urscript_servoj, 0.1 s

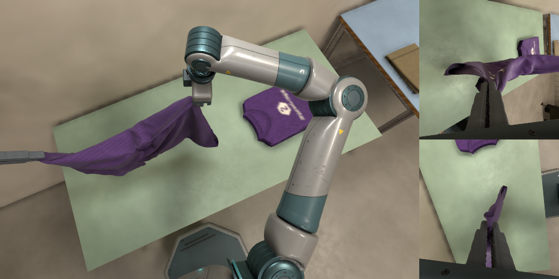R joints 113 48 -83 105 -72 102 -8, 568 -261 554, 11 6 -99, -92 37 -8, 8. L joints 112 55 -108 85 -40 73 23, 643 269 480, 0 -66 -75, 0 -75 66, 3. Torso joints 854. Base. Camera 214 -159 1234, 31 -11 -94, -41 -91 -3
servoj([1.9688, 0.8418, -1.4477, 1.8257, -1.2629, 1.7888, -0.1458]) # right
rq_move(239) # right
servoj([1.9541, 0.9569, -1.8840, 1.4868, -0.7025, 1.2658, 0.4005]) # left
rq_move(250) # left
set_torso([0.854])
set_base([0.000, 0.000, 0.0000])

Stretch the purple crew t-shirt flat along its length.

servoj([1.9721, 0.8657, -1.4246, 1.7552, -1.3042, 1.7986, -0.3720]) # right
rq_move(240) # right
servoj([1.9601, 0.9710, -1.8787, 1.4886, -0.6983, 1.2765, 0.3959]) # left
rq_move(255) # left
set_base([0.000, 0.000, -0.0001])
